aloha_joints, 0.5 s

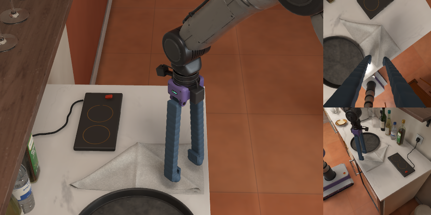R joints 49 39 101 0 40 -4, 489 -530 986, -1 0 -100, -71 -71 0, 64. Torso joints 266. Camera 508 482 2085, 3 -75 -66, -100 -3 -1
[0.855, 0.679, 1.769, -0.006, 0.698, -0.066, 0.34, 0.266]

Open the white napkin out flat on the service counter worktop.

[0.854, 0.701, 1.841, -0.007, 0.604, -0.064, 0.23, 0.266]
